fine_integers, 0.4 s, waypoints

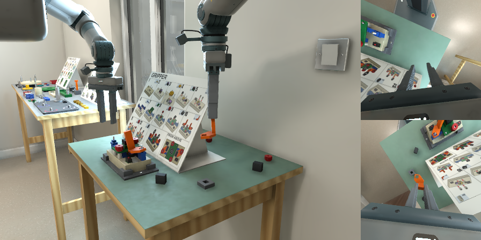R 494 -233 190, 1 0 -100, 60 80 1, 19. L 360 220 93, 0 0 -100, -51 86 0, 40. Base. Camera -1 -802 367, 55 80 -25, 83 -57 0
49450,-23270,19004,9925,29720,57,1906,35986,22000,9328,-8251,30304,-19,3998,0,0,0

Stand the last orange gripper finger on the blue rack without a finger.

38698,-11470,20776,17391,26178,-18,1327,36023,22082,9243,-8251,30306,-35,3998,8,-14,-5
